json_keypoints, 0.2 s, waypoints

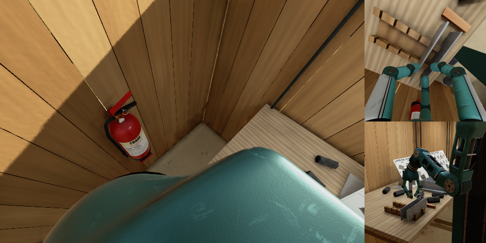R -38 -354 133, 0 0 -100, -2 100 0, 27, tips 0 -22 152, 19 11 152, -19 11 152. Base. Camera 81 -46 850, 38 -35 -86, -67 -74 0
{"arm": {"points": [-37.9, -353.7, 253.4, -37.3, -377.3, 133.4, -38.2, -329.9, 133.4], "thumb": [0.0, -22.3, 152.2], "index": [18.9, 10.9, 152.4], "middle": [-18.9, 10.9, 152.0]}, "base": [0.0, 0.0, 0.000]}

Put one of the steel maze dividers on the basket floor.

{"arm": {"points": [-42.6, -354.3, 234.4, -42.1, -377.9, 114.4, -43.0, -330.4, 114.5], "thumb": [0.0, -22.9, 152.2], "index": [19.4, 10.7, 152.5], "middle": [-19.2, 10.6, 152.0]}, "base": [0.2, 0.0, 0.000]}
